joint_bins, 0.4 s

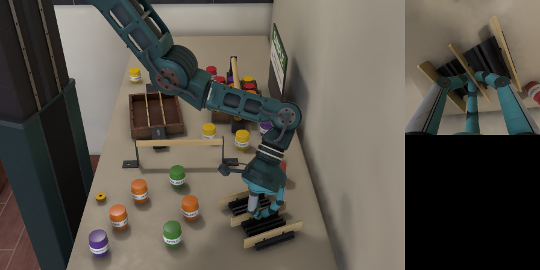R joints -3 29 51 -37 -96 -67, 504 -46 875, 0 0 -100, 33 94 0, 5, tips 0 -10 153, 12 7 153, -7 4 153. Torso joints 834. Base. Camera 608 -783 1632, -26 77 -59, 95 31 -1

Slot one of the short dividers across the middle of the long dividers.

128 120 163 125 106 111 71 128 151 110 100 112 100 155 112 101 128 128 128 128
